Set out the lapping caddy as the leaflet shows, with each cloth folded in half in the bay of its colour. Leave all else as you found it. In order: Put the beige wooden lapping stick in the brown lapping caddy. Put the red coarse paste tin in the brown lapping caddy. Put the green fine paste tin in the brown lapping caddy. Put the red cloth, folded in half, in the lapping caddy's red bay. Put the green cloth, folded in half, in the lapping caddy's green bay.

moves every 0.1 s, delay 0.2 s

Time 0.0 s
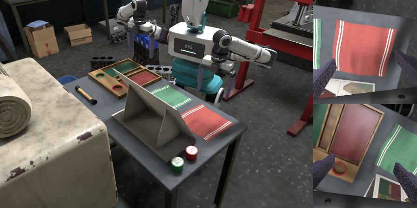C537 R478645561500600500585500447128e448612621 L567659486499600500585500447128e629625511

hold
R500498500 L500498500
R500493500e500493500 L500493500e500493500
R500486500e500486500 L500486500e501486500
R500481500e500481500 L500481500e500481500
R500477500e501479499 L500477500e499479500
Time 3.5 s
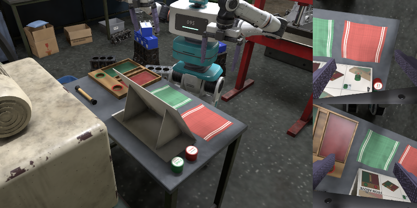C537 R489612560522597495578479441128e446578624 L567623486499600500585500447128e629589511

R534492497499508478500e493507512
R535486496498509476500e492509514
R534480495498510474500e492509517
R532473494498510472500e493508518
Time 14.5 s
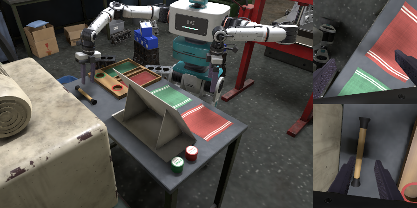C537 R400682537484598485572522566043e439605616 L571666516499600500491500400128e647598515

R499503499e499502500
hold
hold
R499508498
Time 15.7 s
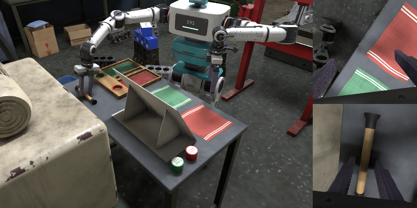C537 R398697534483597484572523566043e441613611 L571666516499600500491500400128e647598515

R499500500500501500474
R499500500
hold
hold
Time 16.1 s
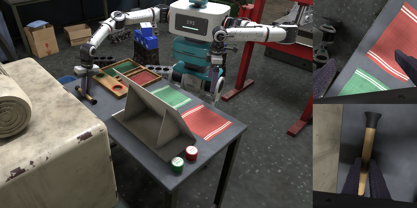C537 R398697534483597484572523566016e441614610 L571666516499600500491500400128e647598515

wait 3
R500490500
R501479500
R502465502500499500500e498479508
R505459506500496500500e496474512
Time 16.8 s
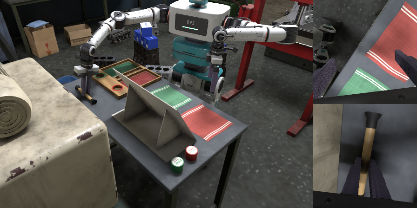C537 R397696534483597484572523566016e441613610 L571666516499600500491500400128e647598515

R513469513502490499500
R521485520503484498500
R524494524503482498500
R526498525503482498500
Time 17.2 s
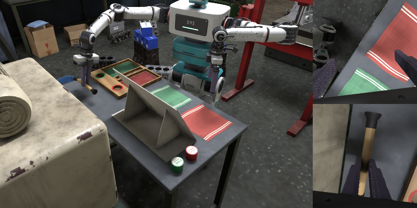C537 R400681537484597484566523571016e439604617 L572666516499600500491500400128e647598515

R526499525504482498500
R525499524504481498500
R524500524504481498500e497496522
R524500524504482498500
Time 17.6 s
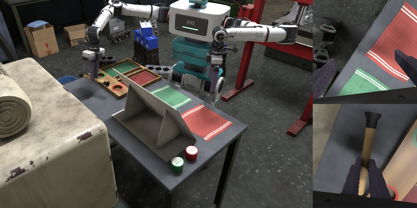C537 R413679549491598485541517590016e435602633 L571666516499600500491500400128e647598515

R524500524503482498500
R524500524503482498500
R524499524504482498500
R525499524504482498500
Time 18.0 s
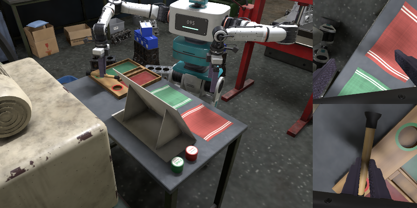C537 R422679559496599488517513598016e434601641 L571666516499600500491500400128e647598515

R525499524504482498500e501498517
R524498525504482498500
R524499525503482498500
R524500525503482498500
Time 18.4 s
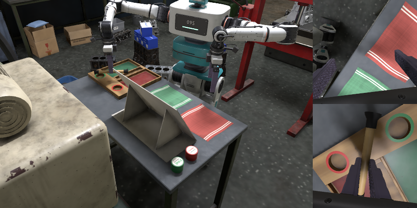C537 R433678570501600493489507599016e434601649 L571666516499600500491500400128e647598515

R523500525504482498500
R523499525504482498500
R524499525503482498500
R524499524503482499500
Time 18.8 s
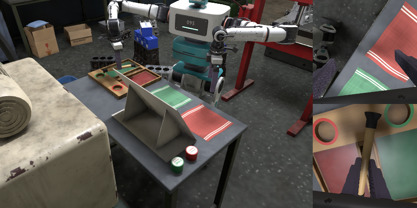C537 R444678581504600498462503592016e434603657 L571666516499600500491500400128e647598515

R521504521504484499500e501500507
R517510518503486498500e501501506
R510515511502492499500
R504518505501497499500
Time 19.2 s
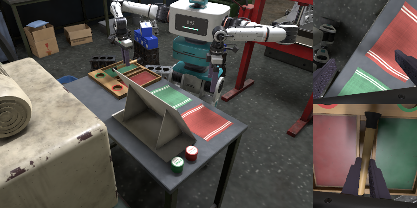C537 R454678592505600504439500579016e435605662 L571666516499600500491500400128e647598515

R501512501
R500504500
hold
hold
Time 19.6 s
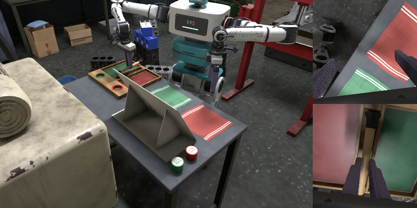C537 R456685595507600507432500573016e435606663 L571666516499600500491500400128e647598515

R500506499
R499511499
R497512498
R496510497500500501500
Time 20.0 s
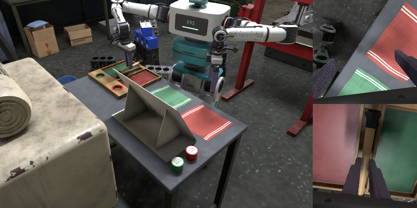C537 R456686595507600506432500574016e435607662 L571666516499600500491500400128e647598515

R497507497499500502500
R499505498497500503500
R500504500497500503500
R500504500497500503500
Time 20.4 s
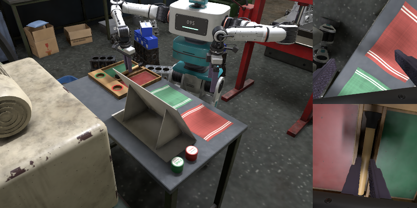C537 R455690593505600506432499574016e434607661 L571666516499600500491500400128e647598515

R500504500497500502500
R500504501498500502515
R500502501499500502503
R500501500500500501513
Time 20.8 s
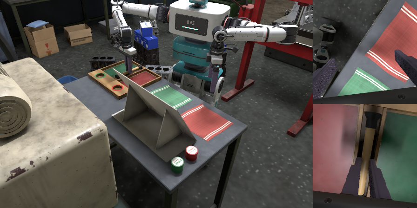C537 R455692593501600501432500574016e435609663 L571666516499600500491500400128e647598515

hold
hold
hold
hold
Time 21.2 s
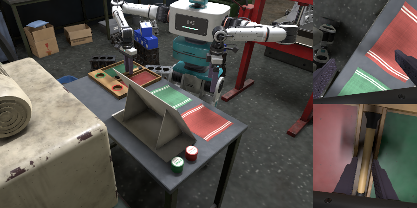C537 R455693594499600501432499574023e435609663 L571666516499600500491500400128e647598515

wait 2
R500490500
R500480500500501500500
R499472501500504500500
R499469502500509500500
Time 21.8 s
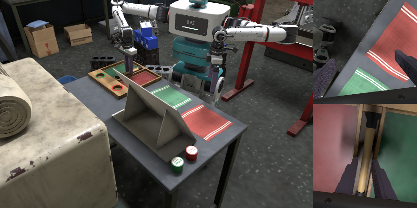C537 R455690594499600500433499574029e435608664 L571666516499600500491500400128e647598515

R499478503500514500500
R498490502500517500500e501497504
R498495502501518499500e501495501
R498496502501519499500
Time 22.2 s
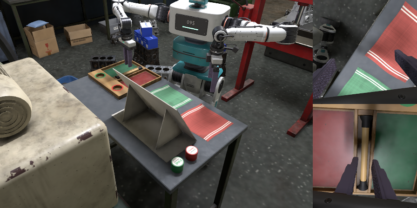C537 R455679594499600500446500584029e436607667 L571666516499600500491500400128e647598514

R497496502500519500500
R497495502500518500500
R498496503500518500500
R498496502500519500503
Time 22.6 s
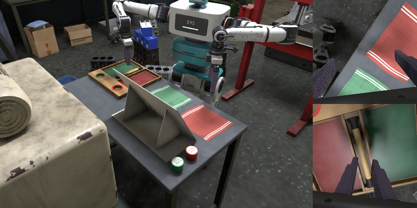C537 R454678595500600500469500595029e436606668 L571666516499600500491500400128e647598515

R497496502500519500500
R497495502500518500500
R497496502501518500500
R498496503501519500500
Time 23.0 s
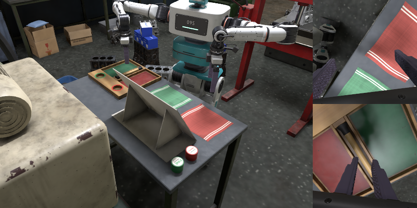C537 R452675596500600500501500600029e437607670 L571666516499600500491500400128e647598515

R498496503500518500500
R498495502500518500500
R498495502500519500500
R497495502500518500500
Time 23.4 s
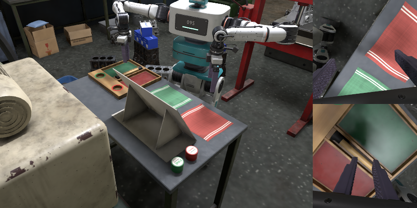C537 R451673598501600500530499596032e437607671 L571666516499600500491500400128e647598515

R497496502500518500500
R498496502500519500500
R498495502500518500500
R497495502501518500504
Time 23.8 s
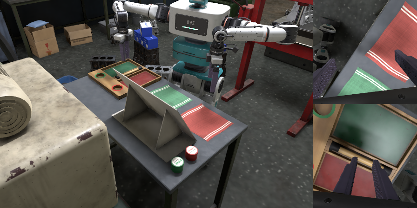C537 R450671598501600500553499585032e437608672 L571666516499600500491500400128e647598515

R497495502501519500500e501495502
R498496502500518500500
R498495503500518500500
R497495503500519500500
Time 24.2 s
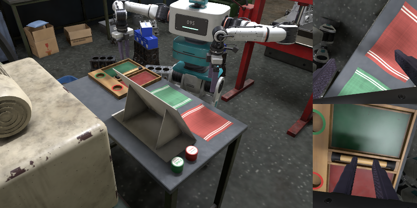C537 R449669599501600500578499563032e438607674 L571666516499600500491500400128e647598515

R497496502500519500500
R497496503500518500500
R497496503500518500500
R497496502500518500506
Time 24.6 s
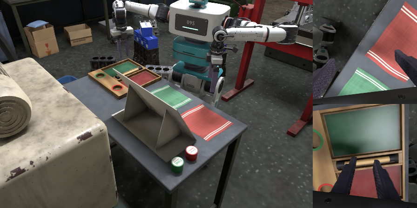C537 R448667600501600500591499541036e438608675 L571666516499600500491500400128e647598515

R498496502501518500500
R498496502501518500500
R498496502500519500500
R498496502500519500500
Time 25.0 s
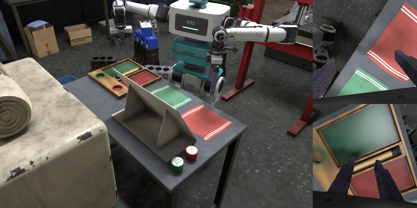C537 R447665602501600500599499510042e439608676 L571666516499600500491500400128e647598515

R497495502500518500500
R497495503500518500500
R498496503500518500500
R498496503500518500500
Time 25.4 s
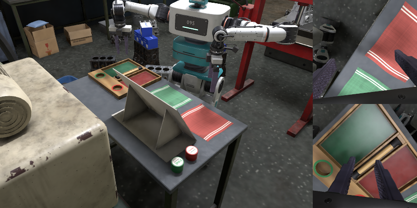C537 R446663602501600500599499485042e439609676 L571666516499600500491500400128e647598515

R498495503500519500500
R497495502500519500500
R497496502500518500500
R498496502500516500500
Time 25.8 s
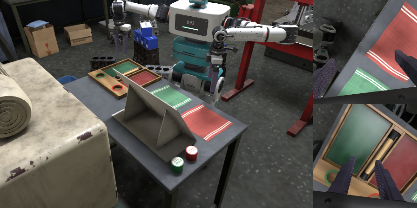C537 R445661604501600499590499457042e439609678 L571666516499600500491500400128e647598515

R499497502501512500500
R499498501501508500500
R499500500500504500500
hold
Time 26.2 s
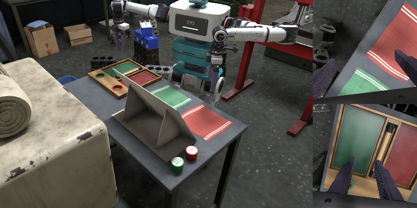C537 R444659605500600500576500435042e439609678 L571666516499600500491500400128e647598515

R500500501500500500500
hold
hold
B500500504
B500500512
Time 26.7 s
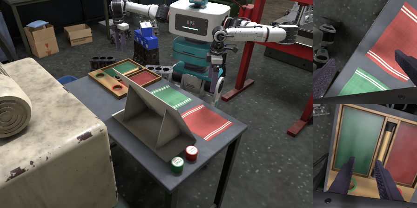C537 R444659605500600500575499433042e439609678 L571666516499600500491500400128e647598515

B500500521
R501500499 B500500529
L501500500 B500500537
R500500499 B500500545
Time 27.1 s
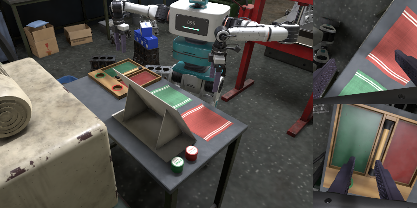C537 R445659599500600500578499437042e436609670 L577666516499600500496500400128e653598519

B500500552
B500500557
B500500563
R501500500 B500500568
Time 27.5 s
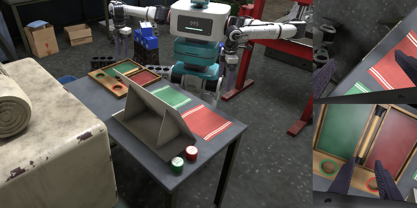C537 R449659584501600500585499447042e432609655 L590666518499600500508500400128e664598530

L501500500 B500500572
L501500500500499499500 B500500575
B500500578
L500500500500500500500 B500500579
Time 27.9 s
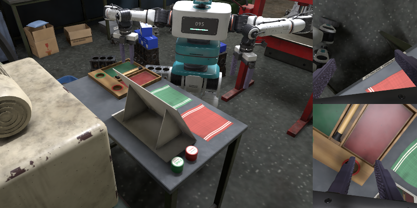C537 R460659560501600500594499466042e429609626 L612666525499600500529500404128e682598552

R500500499 B500500580
B500500579
R500500500 B500500578
B500500576
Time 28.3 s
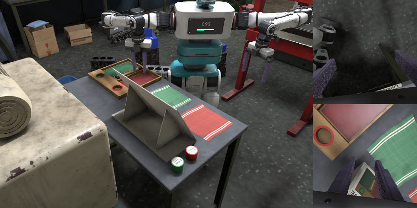C537 R480659535501600500600499490042e433609591 L635666539499600500552500414128e696598582

B500500573
B500500568
B500500563
B500500558
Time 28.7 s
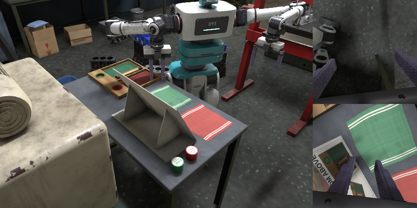C537 R506659515500600500599500517042e448609554 L655666560499600500572500431128e703598621

R499500500 B500500552
B500500545
L499500500 B500500538
L499500499 B500500530
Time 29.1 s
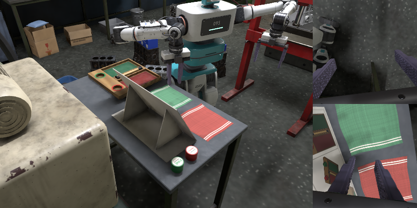C537 R526659506500600500594500534042e461609535 L665666576500600499583500445128e702598644

B500500522
R499500500 B500500514
R499500501 B501500505
B507500500
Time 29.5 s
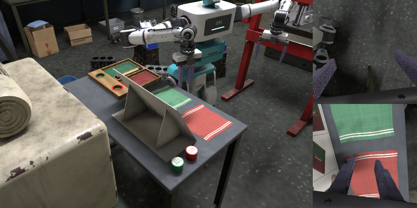C537 R537659503500600500591500542042e468609528 L669666584500600499588500452128e700598653

B519500500
B533500500
B545500500
L501501498 B554500501
